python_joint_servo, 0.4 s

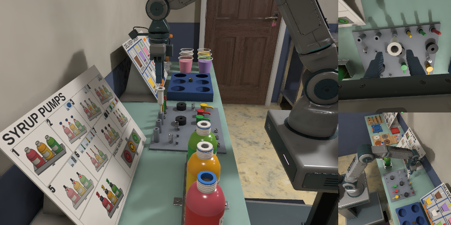R joints 17 25 15 91 -6 65 0, 583 -25 996, 0 1 -100, -1 -100 -1, 44. Torso joints 455. Camera 471 778 1265, 9 -89 -45, -100 -10 0
arm.servo_j([0.291, 0.444, 0.268, 1.587, -0.100, 1.130, 0.001])
arm.gripper.move(0.044)
torso.move(0.455)

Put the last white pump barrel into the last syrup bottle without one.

arm.servo_j([0.289, 0.452, 0.265, 1.611, -0.104, 1.095, 0.004])
